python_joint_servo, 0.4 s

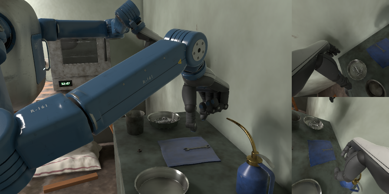R joints 36 64 -26 110 80 -71 -14, 692 -395 165, 5 -3 -100, 72 69 2, 33, tips 22 27 166, 23 100 157, 9 62 106, -14 57 94, -30 55 85. L joints 87 28 -79 119 55 -98 84, 661 -6 254, 0 0 -100, -100 0 0, 136, tips 21 15 175, 30 -149 177, 6 -149 178, -18 -150 173, -40 -147 146. Torso joints 445. Camera 406 -1038 471, 18 94 -30, 98 -19 -2
right.servo_j([0.631, 1.115, -0.452, 1.912, 1.388, -1.238, -0.248])
right.gripper.move(0.033)
right.move_thumb(0.022, 0.027, 0.166)
right.move_index(0.023, 0.100, 0.157)
right.move_middle(0.009, 0.062, 0.106)
right.move_ring(-0.014, 0.057, 0.094)
right.move_little(-0.030, 0.055, 0.085)
left.servo_j([1.518, 0.488, -1.374, 2.071, 0.954, -1.716, 1.473])
left.gripper.move(0.136)
left.move_thumb(0.021, 0.015, 0.175)
left.move_index(0.030, -0.149, 0.177)
left.move_middle(0.006, -0.149, 0.178)
left.move_ring(-0.018, -0.150, 0.173)
left.move_little(-0.040, -0.147, 0.146)
torso.move(0.445)

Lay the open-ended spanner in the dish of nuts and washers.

right.servo_j([0.684, 1.001, -0.511, 1.838, 1.485, -1.299, -0.563])
right.gripper.move(0.017)
right.move_thumb(0.024, 0.037, 0.155)
right.move_index(0.025, 0.087, 0.156)
right.move_little(-0.030, 0.056, 0.085)
